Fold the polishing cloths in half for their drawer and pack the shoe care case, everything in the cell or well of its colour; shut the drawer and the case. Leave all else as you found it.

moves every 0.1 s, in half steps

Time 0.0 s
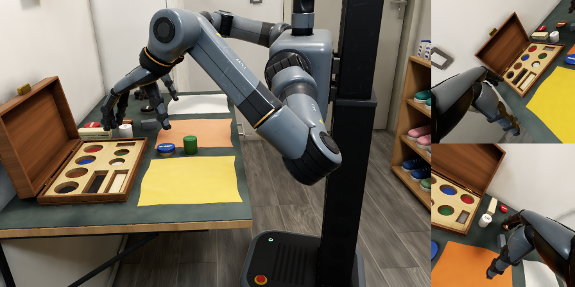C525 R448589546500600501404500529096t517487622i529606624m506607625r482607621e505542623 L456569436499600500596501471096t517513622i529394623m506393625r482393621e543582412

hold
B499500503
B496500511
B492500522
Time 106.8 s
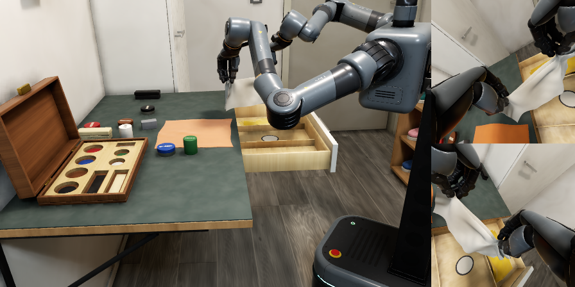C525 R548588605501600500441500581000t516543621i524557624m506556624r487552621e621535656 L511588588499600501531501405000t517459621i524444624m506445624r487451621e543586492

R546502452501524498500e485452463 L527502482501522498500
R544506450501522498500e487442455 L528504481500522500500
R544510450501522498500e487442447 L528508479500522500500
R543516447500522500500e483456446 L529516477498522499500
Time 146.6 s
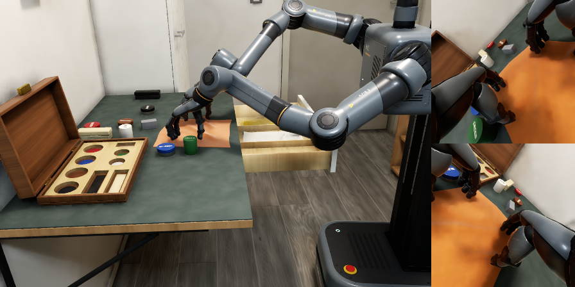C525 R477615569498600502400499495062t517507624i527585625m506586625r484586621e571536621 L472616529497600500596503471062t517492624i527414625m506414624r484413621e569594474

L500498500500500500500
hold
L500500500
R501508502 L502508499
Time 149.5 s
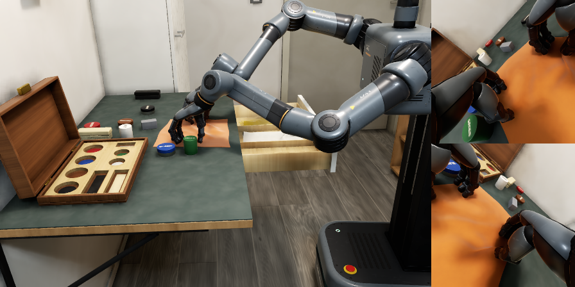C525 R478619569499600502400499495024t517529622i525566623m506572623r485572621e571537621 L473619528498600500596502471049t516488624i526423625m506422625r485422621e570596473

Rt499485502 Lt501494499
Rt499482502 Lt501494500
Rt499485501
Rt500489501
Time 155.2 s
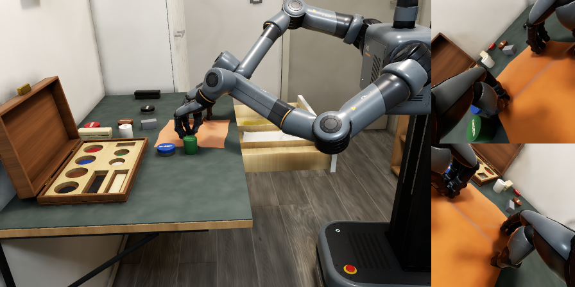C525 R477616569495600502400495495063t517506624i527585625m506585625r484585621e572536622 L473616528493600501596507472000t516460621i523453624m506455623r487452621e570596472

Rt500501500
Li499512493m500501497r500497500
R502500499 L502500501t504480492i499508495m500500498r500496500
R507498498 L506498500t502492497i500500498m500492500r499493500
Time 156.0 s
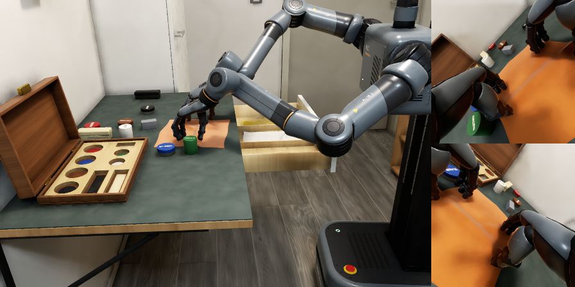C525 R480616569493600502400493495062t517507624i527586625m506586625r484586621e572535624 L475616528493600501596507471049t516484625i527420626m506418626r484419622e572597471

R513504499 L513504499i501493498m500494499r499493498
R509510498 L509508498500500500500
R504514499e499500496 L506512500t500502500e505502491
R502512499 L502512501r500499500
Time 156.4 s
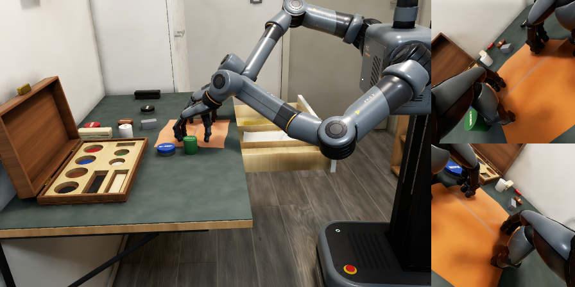C525 R482618569493600502400493495062t517507624i527586625m506586625r484586621e573535624 L477618528492600501596507471062t517493624i527415625m506414625r484414621e573598469

R501508498 L500508500
hold
hold
hold
R496504501 L496504501
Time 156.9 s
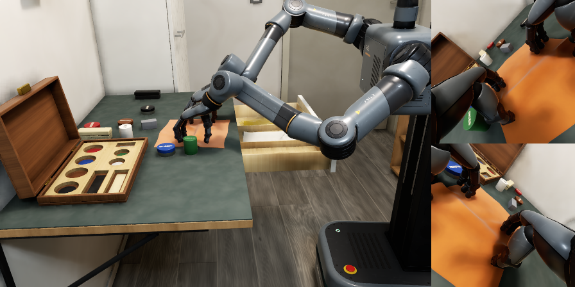C525 R482619568494600502400494495062t516507624i527586625m506586625r484586621e572535624 L477619528493600501596507471062t516492624i527415625m506414625r484414621e573598469

R489504501 L489504501
R485504502 L485504502t501500500
R481504503t501503500 L481504501
R480504505 L479502501t501497500
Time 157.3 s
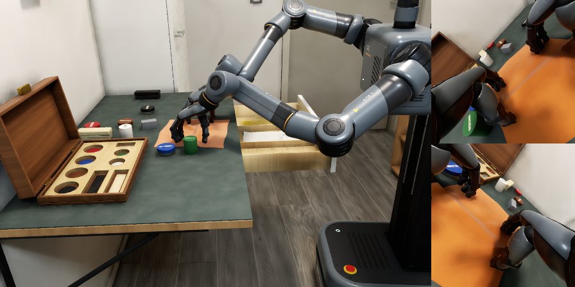C525 R479619569494600502400494495066t517504623i527586625m506586625r484586621e572536623 L474619528493600501596507471065t517496624i527415625m506414625r484414621e572597470

R480504505t501506501 L479502501
R482504504 L483502502t500495500
R484502504t500506501r500499500 L489502503
Rt500508500i500497500m500498500r500495500 L493502502
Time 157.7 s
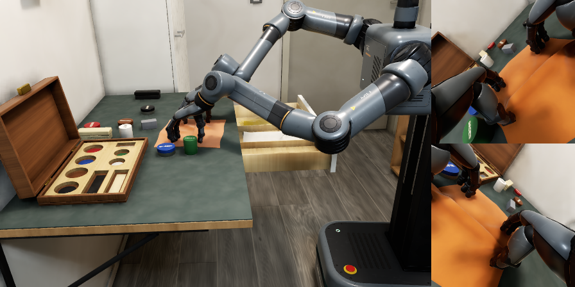C525 R476619569494600502400494495064t518505624i527586625m506586625r484585621e571538621 L471619529493600501596507471063t517494623i527415625m506414625r484414621e570596472

Rt500512500i500494500m500497500 Lt500496500
Rt500518499i499492500m500495499
Rt500514499m500496499r500497500
Rt500509499i500496499m500495499r500495500
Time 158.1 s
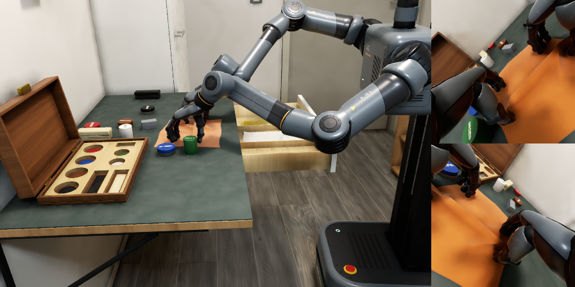C525 R476619569494600502400494495045t517518623i526578625m506581624r484580621e571538621 L471619529493600501596507471062t517492623i527415625m506414625r484414621e570596473

Rt500489500i501507500m500505501r500505500
Rt500486500
Rt499484500
Rt499487500m500502500r500503500 Lt499497500
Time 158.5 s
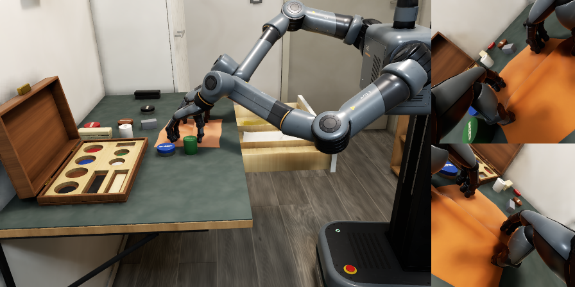C525 R476619570493600502400494495061t517508624i527585625m506586625r484585621e571538621 L471619529493600501596507471062t517492623i527415625m506414625r484414621e570596473

Ri500501500
hold
Rt500496499
hold
R496504499501496498500t500499499 L498502499501498498500
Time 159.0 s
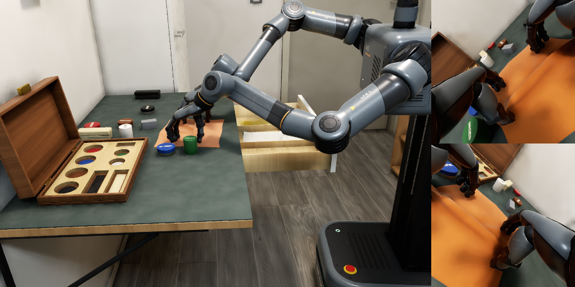C525 R476619570494600502400494495066t516503623i527586625m506586625r484586621e571538621 L471619529493600501596507472061t517492623i527415625m506414625r484414621e570596473

R488502499500492494500 L498500499499494496500
R488500499t500501500 L498498501499494496500
R494498500501498498500t500503501 Lt501500500
Rt500505501 L500498500t501502500
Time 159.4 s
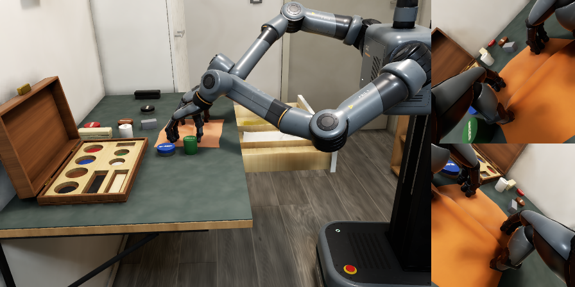C525 R474619570497600502400497491067t517502623i527586625m506586625r484586621e570539620 L471619529496600500597504475059t516490623i527415625m506414625r484414621e569595474

Rt500505501
Lt500502500
Rt500502500
Lt500496500i500504500m500504500r500504500
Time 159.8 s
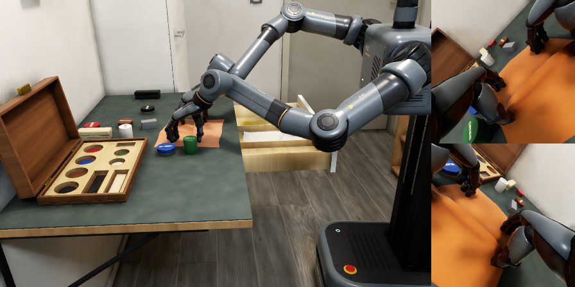C525 R474619569497600502400497491063t517507624i527586625m506586625r484586621e570539620 L471619529496600500597504475061t517492623i527415625m506414625r484414621e569595474

Lt500495500i499506500m500505500r500505500
Lt500495500m500505500r500505500
R502500501499500502500 L500502500t500495500i500505500m500505499r500505500
Lt500496500i500505500m500506500r500505500
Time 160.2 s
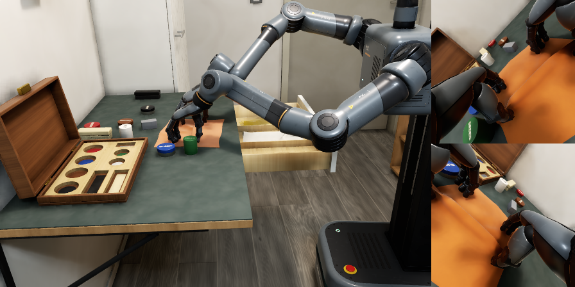C525 R474619570496600502400496491062t517508624i527586625m506586625r484586621e570539620 L471619528496600500597504475049t517486623i526421625m506420625r484420621e569595474

Lt500496500i500505500m500505500r500505500
Lt500496500i500505500m500505500r500505500
L500500500501500502500t500496500i500505500m500505500r500505500
R501500498 Lt500496500i500505500m500505500r500505500
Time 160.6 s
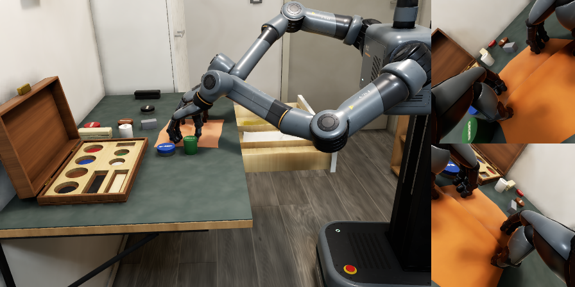C525 R474619570496600502400496491062t517508624i527586625m506586625r484586621e570539620 L471619529494600501597506475038t517482624i526427625m506427625r485426621e569596474

Lt500496500i500505500m500505500r500505500
Lt500496500i500505500m500505500r500505500
Lt500496500i500505500m500505500r500505500
Lt500496500i500505500m500505500r500505500
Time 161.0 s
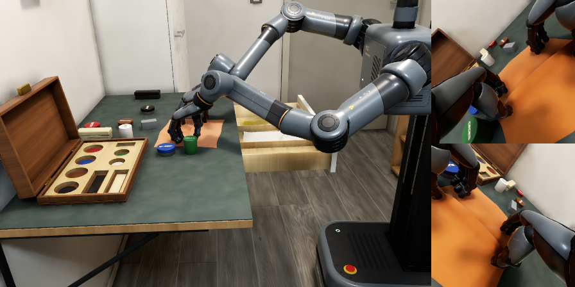C525 R474619569496600502400496491062t517508624i527586625m506586625r484586621e570539620 L471619529494600501597506475028t517478624i525433625m506433625r486432621e569596474

Lt500495500i500505500m500505500r500505500
Lt500495500i500505500m500505500r500505500
Lt500495500i500505500m500505500r500505500
Lt500495500i500505500m500505500r500505500
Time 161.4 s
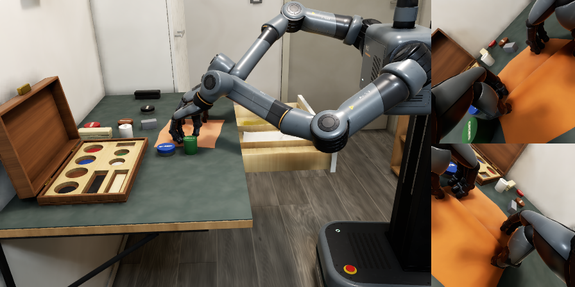C525 R474619569496600502400496491062t517508624i527586625m506586625r484586621e570539620 L471619529494600501597506475017t517473624i525439625m506439625r486438621e569596474

Lt500495500i500505500m500505500r500505500
Lt500495500i500505500m500506500r500505500
Lt500494500i500505500m500506500r500505500
Lt500494500i499505500m500506500r500505500
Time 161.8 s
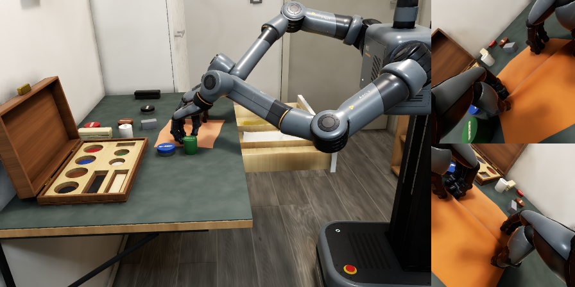C525 R474619569496600502400496491062t517508624i527586625m506586625r484586621e570539620 L471619529494600501597506475006t517468624i524445625m506446625r487444621e569596474

Lt500494500i499506500m500506500r500505500
Lt500494499i499506499m500506499r500505500
Lt500493499i499506498r500505500
Lt500493499r500505500
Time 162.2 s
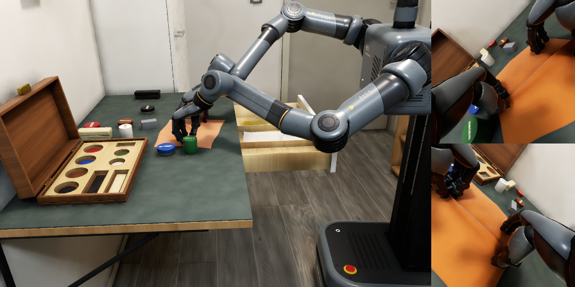C525 R474619569496600502400496491062t517508624i527586625m506586625r484586621e570539620 L471619529494600501597506475000t517465624i524448625m506451625r487450621e569596474

Lt501489497i499506498
Lt502479492i499513495m500506497
R498500499 Lt503470487i498519492m500509495
hold
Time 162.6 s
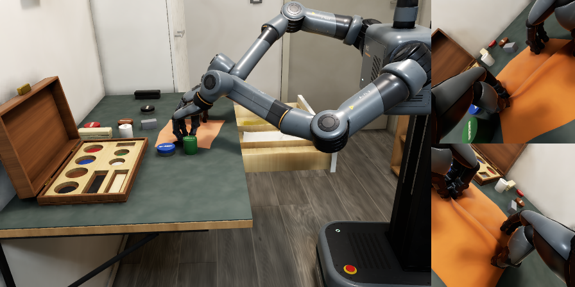C525 R474619569496600502400496491062t517507624i527586625m506586625r484586621e570539620 L471619529494600501597506475000t517464624i524450625m506450625r487453621e569596474

hold
Lm500510495
Lt504470487
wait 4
R504498501501500498500
R506496502499500496500
R504498501
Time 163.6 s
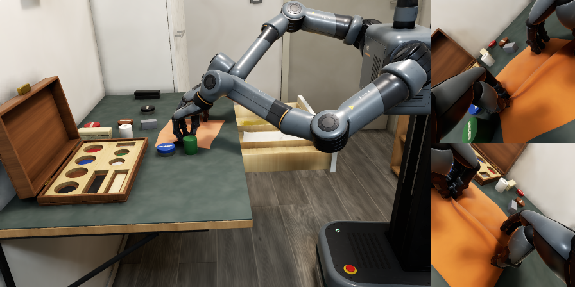C525 R475618569498600501400498491062t517507624i527586625m506586625r484586621e570538620 L471619529494600501597506475000t517464624i524450625m506451625r487453621e569596474

R502500501
hold
hold
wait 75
Rt500497500i500503500m500503500r500503500 L500500500501502498500t503472488i499515493m500508495r500498500
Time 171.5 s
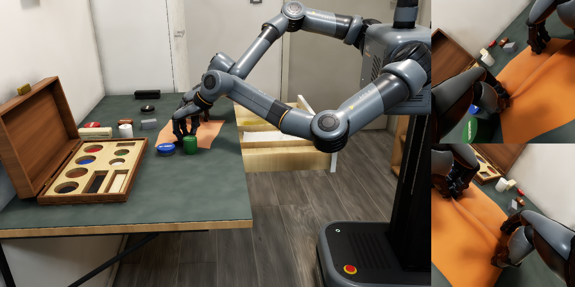C525 R475618569498600501400498491062t517507624i527586625m506586625r484586621e571538620 L471619529495600501597505475000t517464624i524450625m506451625r487453621e569596474

R498500499500502500500 L498498499499504498500t501490496i500498500m500493500r499489502
R498500499500504500500e498496491 L498496501499504498500t500516500i502474503m500478501r497471502
L498494501501504498500t500527500i503469500m500468500r497461501
R500498500500502500500 L492496500t500533500i503472499r497473498
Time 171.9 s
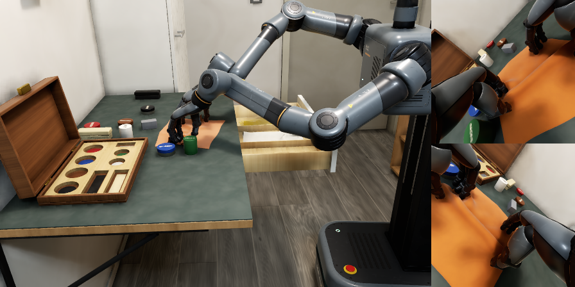C525 R475618569498600501400498493067t516505624i527588625m506589625r484589621e570538619 L470618529497600501596504471037t517480624i526426627m506426626r485421623e568594474

R502500501500504500500 L486498498500502500500t500520500i501487498m500486499
R500500500 L487502501t500508499i501492499m500492499r500497498
L491502502
L496500501
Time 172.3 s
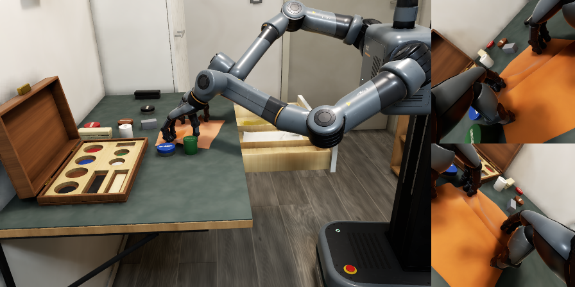C525 R475618569498600501400498495067t516505624i527588625m506589625r484589621e570538619 L468618529497600501596503471061t517492623i527415625m506415625r484414621e567593476

hold
L500500500
hold
Rt500502500i500498500m500497500r500497500 Lt500496500i500502500m500503500r500503500
Rt500504500i500496500m500495500r500495500 Lt500494500i500505500m500505500r500505500
Lt500494500m500505500
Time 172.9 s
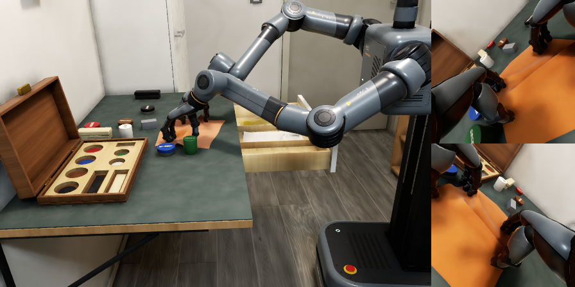C525 R475618569498600501400498494062t517507624i527586625m506586625r484585621e570538619 L468619528497600501596503471055t517489623i527418625m506417625r484417621e567593476

Rt500504500i500496500m500495500r500495500 Lt500495500i500505500m500505500r500505500
Rt500504500i500496500m500495500r500495500 Lt500496500i500505500m500505500r500505500
Rt500504500i500496500m500495500r500495500 Lt500496500i500505500m500505500r500505500
Rt500504500i500495500m500495500r500495500 Lt500496500i500505500m500505500r500505500
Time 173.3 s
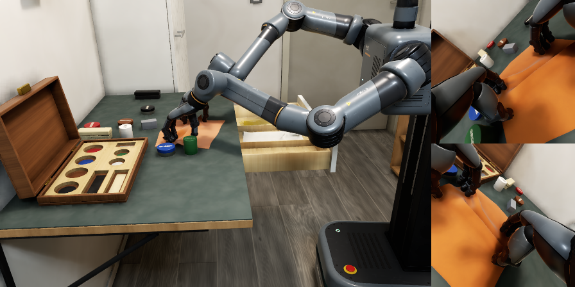C525 R475618569498600501400498494053t517511624i527581625m506580625r484580621e570538619 L468619528497600501596503471044t517484623i526423625m506423625r485423621e567593476

Rt500504500i500495500m500495500r500495500 Lt500496500i499505500m500505500r500505500
Rt500504500i500495500m500494500r500495500 Li499505500m500505500r500505500
Rt500504500i500495500m500494500r500495500 Lt500496500i499505500m500505500r500505500
Rt500504500i499494500m500494500r500495500 Li499506500m500505500r500505500
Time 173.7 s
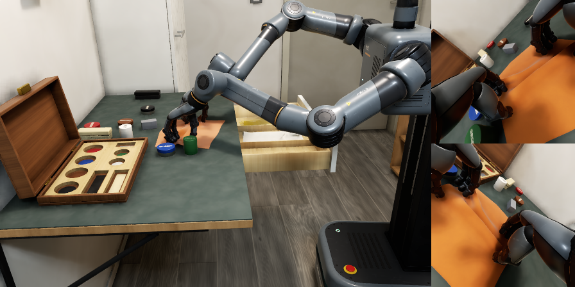C525 R475618569498600501400498494042t517516624i526575625m506573625r485574621e570538619 L468619528497600501596503471034t517480623i526430625m506429625r485429621e567593476

Rt500504500i499494500m500494500r500495500 Lt500496500i499506500m500505500r500505500
Rt500504500i499494500m500494500r500495500 Lt500496500i499506500m500505500r500505500
Rt500505500i499494500m500494500r500495500 Lt500496500i499506500m500505500r500505500
Rt500505500i499494500m500494500r500495500 Lt500496500i499506500m500505500r500505500
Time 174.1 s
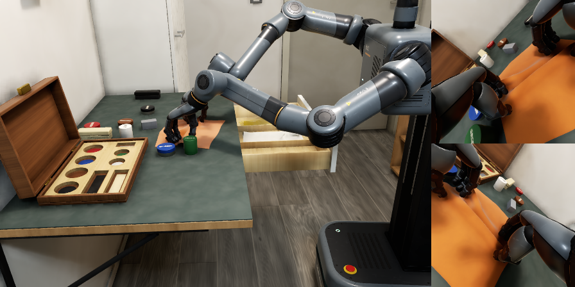C525 R475618569498600501400498494030t517521624i525568625m506566625r486568621e570538619 L468619528497600501596503471023t517476623i525437625m506435625r486435621e567593476

Rt500505500i499494500m500494500r500495500 Lt500496500i499506500m500505500r500505500
Rt500505500i499494500m500494500r500495500 Lt500496500i499506500m500505500r500505500
Rt500506500i499494500m500494500r500495500 Lt500496500i499506500m500505500r500505500
Rt500506500i499494500m500494500r500495500 Lt500496500i499507500m500505500r500505500
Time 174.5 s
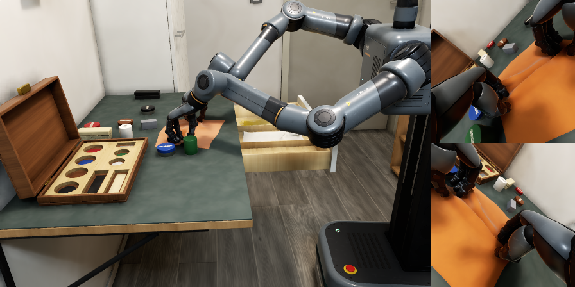C525 R475618569498600501400498494018t517526624i525561625m506559625r486562621e570538619 L468619528497600501596503471013t517472624i524443625m506440625r486440621e567593476

Rt500506500i499493500m500494500r500495500 Lt500495500i499507500m500506500r500505500
Rt500506500i499493500m500494500r500495500 Lt500495500i499507499m500506500r500505500
Rt500506500i499493500m500494500r500495500 Lt500495500i499506498m500506500r500505500
Rt500506500i499493499m500494500r500494500 Lt500495500m500506500r500505500
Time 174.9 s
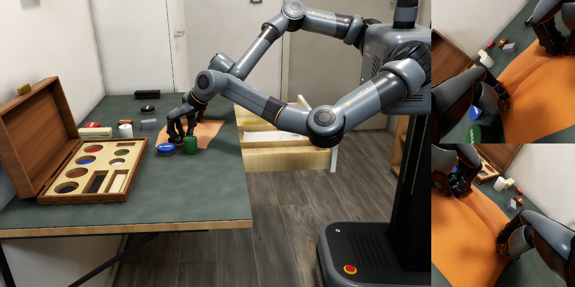C525 R475618569498600501400498494002t517534624i524553625m506551625r487556621e570538619 L468619528497600501596503471000t517466624i524451624m506448625r487447621e567593476

Rt500506499i499494498m500495499r501494500 Lt500495500m500506500r500505500
Rt500506499r501494500 Lt500494500r500505500
Rt500506499r500495500 Lt500493499
Rt500505500 Lt500493498m500503498
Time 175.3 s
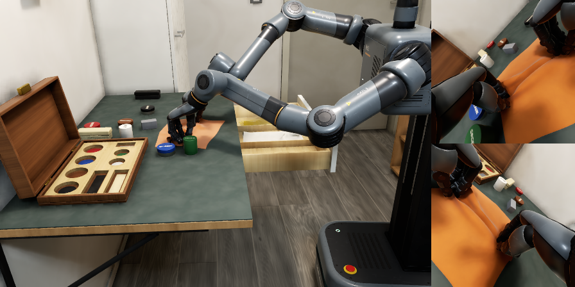C525 R475618569498600501400498494000t516538624i524550624m506548625r487549621e570538619 L468618528497600501596503471000t517465625i524450625m506451626r487452621e567593476

Rt500505500 Lt502482494i499509497m500506497
Rt500506500 Lt503473489i499515494m500509495
Rt500507500 Lt504470487i499517493m500509495
Rt501506499i500499500
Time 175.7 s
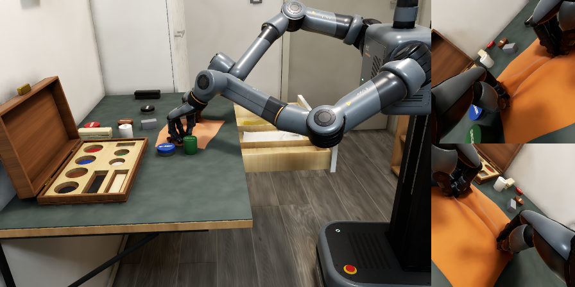C525 R475618569498600501400498494000t516540625i524551625m506549625r487548621e570538619 L468618528497600501596503471000t517464624i524451624m506452625r487452621e567593476

Rt502515494i499492497m500495497 Lt504470487i499516493
Rt503525489i499485494m500492496
Rt504530486i498481492m500490495
Ri499484493
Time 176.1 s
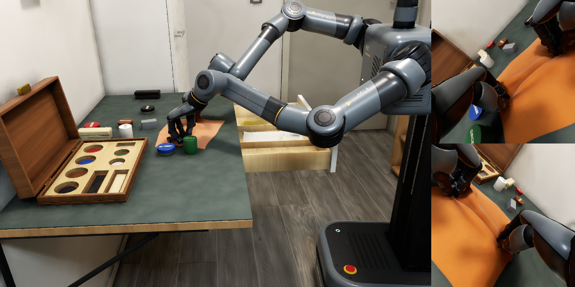C525 R475618569498600501400498494000t516543624i524550625m506549625r487548621e570538619 L468618528497600501596503471000t517464624i524452624m506452625r487452621e567593476

Rt504523489i499486494m500494496r500502500 Lt503474489i499511495m500506496r500497500
Rt503505496i500501499m500505499r499507500 Lt501490495i500498499m500493499r499493500
Rt502489500i502517502m500514500r498517501 Lt500508499i502483500m500483499r499484500
Rt502482500i502518501m500520500r498519500 Lt500514500i502481500m500484500r498481500
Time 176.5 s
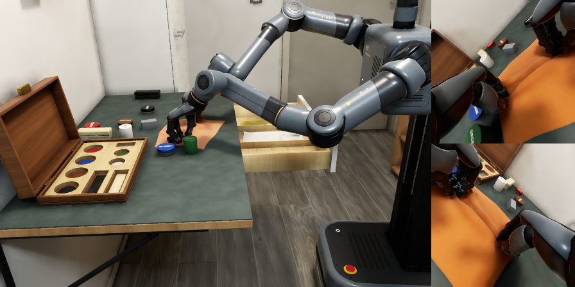C525 R475618569498600501400498494001t517540623i524557625m506557624r486559622e570538619 L468619528497600501596503471005t517464622i524443624m506442624r486442621e567593476

Rm500516500 Lt500518501i502481500m500488500
Rt500488500i501509499m500510500r499508499 Lt500510501i501491500m500491500r499491500
Lt500503500m500495500
hold
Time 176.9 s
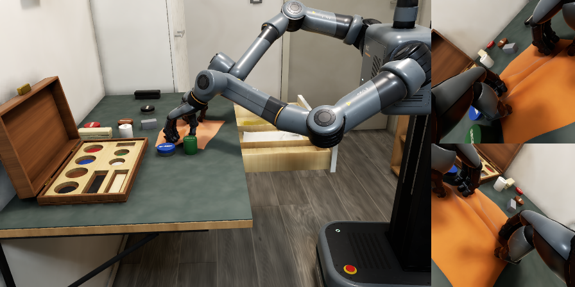C525 R475618569498600501400498494029t517524623i526569625m506570625r485570621e570538619 L468619528497600501596503471031t517477624i526429624m506431625r485430621e567593476

hold
hold
hold
R500490500t500496500i500503500m500503500r500504500 L500490500t500503500i500497500m500496500r500497500
R502478501t500491500i501509500m500509500r499509500 L502480501t500509500i501492500m500491500r499491500
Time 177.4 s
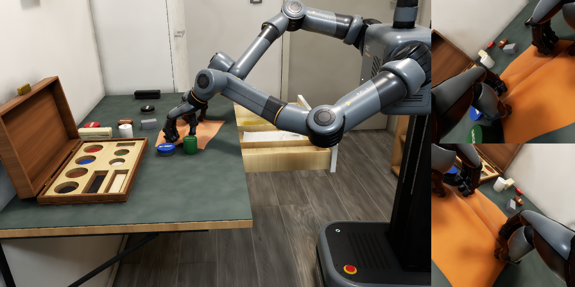C525 R475617569498600501400498495033t517522623i526572625m506572625r485572621e570537619 L467617529497600501596503471033t517478623i526428624m506428625r485428621e567593476

R508468500t500486500i501514500m500514500r499512500 L506468502t500514500i501487500m500486500r499488500
R519464499t500483500i502517500m500516500r499514501 L513464499t500517500i502484500m500485500r499487500
R538474496501502498500t500481500i502518500m500517500r499516500 L530472496499498498500t500518500i502482500m500483500r499484500
R555488494501502496500t500482500i502517500m500518500r499516499e518464517 L550486492499496496500t500516500i502482500m500482500r498482500
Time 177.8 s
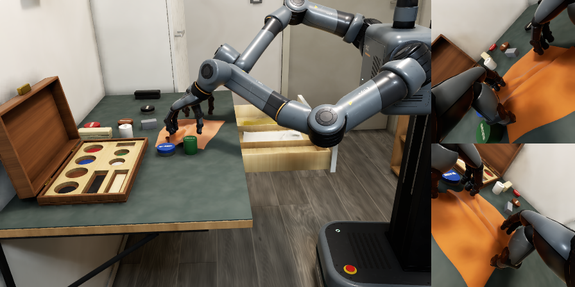C525 R481611569499600501400499495073t517502623i528592625m506591625r484590622e573532622 L473611528498600500596502472072t517497624i528408625m506409625r484411621e567592474

R562498492502500494500t500485500i501513500m500518500r498519499e520466520 L556496490499496496500t501515499i501487500m500481499r498480500
R565498490500500494500t500488498i501508499r499512500e519472522 L559500489500496494500t500513498i501492500m500487500
R564498492i501506498m500507499e519474522 L558500491500496494500i500495499r499492499
R564498494499500496500t500496499r500503500 L558498493497498495500i500496499
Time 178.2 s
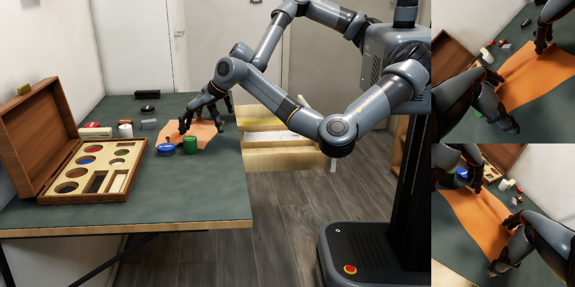C525 R495611567502600501400502496096t517488622i529604624m506606625r482605621e577525627 L485611526501600500597499475096t517513622i529396624m506393625r482394621e573596467

R564498492500500494500m500501500 L558498493497498495500m500499500r500499500
R563502490i500501500r500502500 L556504492500496494500
R552512491501500496500 L546518491
R541524494e503498503 L533530494
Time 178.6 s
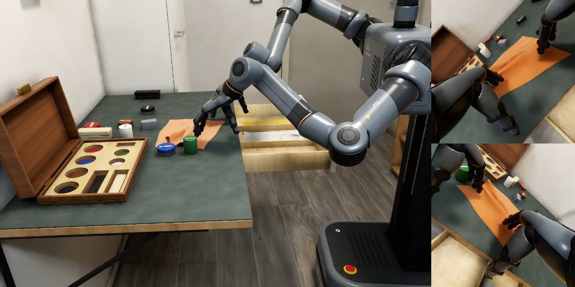C525 R508612565504600502400504496096t517487622i529606623m506607625r482607621e581522632 L497613524503600499597497477096t517513622i529394623m506393625r482393621e578600462

R525534498 L517532498499500498500
R511534499501500498500 L506530500
R504526501 L504522501
R502514501 L504514501
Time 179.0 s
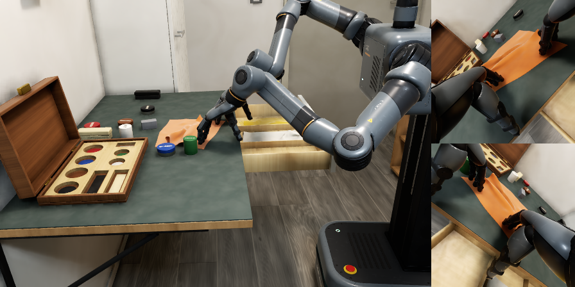C525 R510618565505600502400505496096t517487622i529606623m506607625r482607621e580525631 L498619524504600499597496477096t517513622i529394623m506393625r482393621e581603461

R502506501 L502506501
L502504501
Lm500501500
hold
Lm500502500
hold
Rm500499500
hold
Lm500503501
L502502501
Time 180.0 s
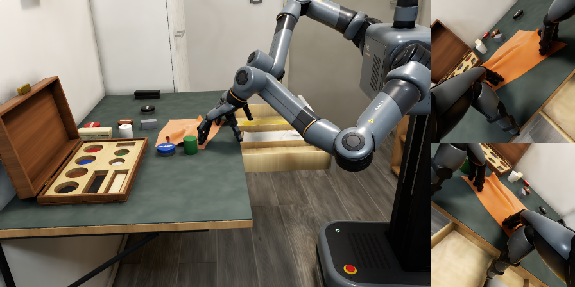C525 R510619565505600502400505496096t517487622i529606623m506608624r482607621e579525632 L499619524503600499597497477096t517513622i529394623m506392624r482393621e582603461

R506502502m500498500 L508502500
R510502501 L516502500
R516502500m500497501 L525502500m500504501
R518502501 L529504499m500505501e512502485
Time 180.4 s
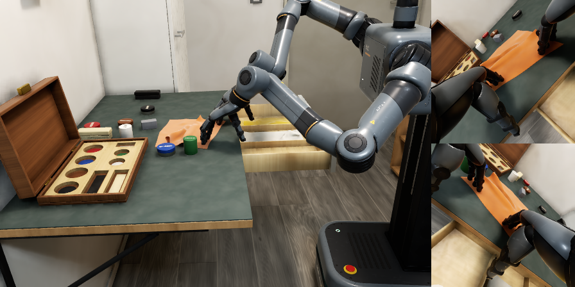C525 R512619566505600502400505496096t517487622i529606623m506609624r482607621e580525633 L502619524503600499597497477096t517513622i529394623m506391624r482393621e583604460

R518500501 L529502499
R518500501m500495501 L529502499m500506501
R518502501 L530502498
R519502499 L532502498
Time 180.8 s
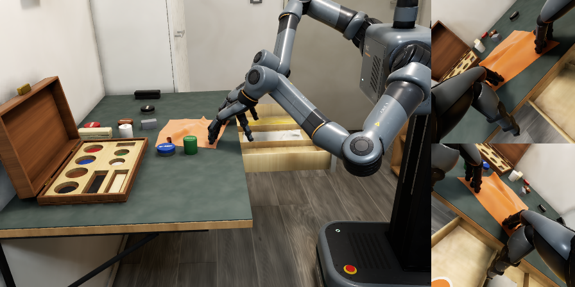C525 R516619566505600502400505496096t517487622i529606623m506608624r482607621e581524634 L508619524503600499597497477096t517513622i529394623m506392624r482393621e586605457

R519500499e505492503 L532502498m500506501
R519500499m500495501e505492503 L529502499
R518502501e505494503 L529502499
R516502500 L529502499
